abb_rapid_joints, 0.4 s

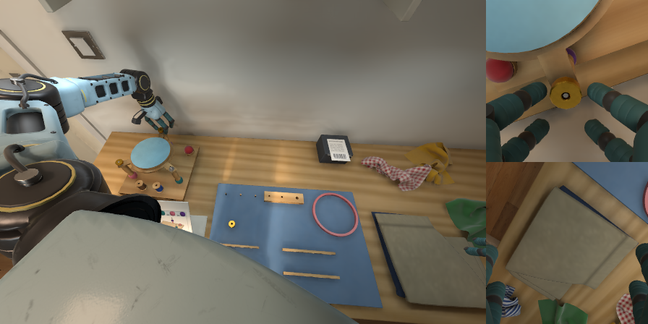R joints 86 94 -89 113 89 -87 -41, 378 -439 283, 0 0 -100, 50 87 0, 112, tips 19 -66 131, 19 66 131, -19 66 131, -19 -66 131. L joints 72 77 -99 64 99 -61 -104, 432 592 140, 7 0 -100, -2 100 0, 33, tips 18 25 131, 19 -25 131, -19 -24 131, -19 24 130. Torso joints 810. Base. Head 29 57. Camera 114 34 716, 47 26 -84, 48 -88 0
T_ROB_R: MoveAbsJ [86.0,94.2,-88.8,113.0,89.3,-87.0,-41.4], vmax, fine, tool0;
T_ROB_R: g_MoveTo 111.7;
T_ROB_R: Set_thumb [18.6,-65.9,131.1];
T_ROB_R: Set_index [18.6,65.7,131.2];
T_ROB_R: Set_middle [-18.6,65.7,131.2];
T_ROB_R: Set_ring [-18.6,-65.7,131.2];
T_ROB_L: MoveAbsJ [72.0,77.0,-98.5,64.4,99.1,-60.8,-103.6], vmax, fine, tool0;
T_ROB_L: g_MoveTo 32.8;
T_ROB_L: Set_thumb [18.5,24.5,130.9];
T_ROB_L: Set_index [18.6,-24.5,130.8];
T_ROB_L: Set_middle [-18.6,-23.9,130.6];
T_ROB_L: Set_ring [-18.6,24.2,130.4];
Set_torso [809.9];
Set_base [0.0,0.0,0.0];
Set_head [28.6,57.3];

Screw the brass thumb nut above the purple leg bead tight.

T_ROB_L: MoveAbsJ [71.2,77.0,-97.4,64.2,95.5,-61.3,-62.6], vmax, fine, tool0;
T_ROB_L: g_MoveTo 32.9;
T_ROB_L: Set_thumb [18.5,25.3,130.9];
T_ROB_L: Set_index [18.6,-24.3,130.8];
T_ROB_L: Set_middle [-18.6,-23.9,130.4];
T_ROB_L: Set_ring [-18.6,24.3,130.4];
Set_head [28.6,57.2];
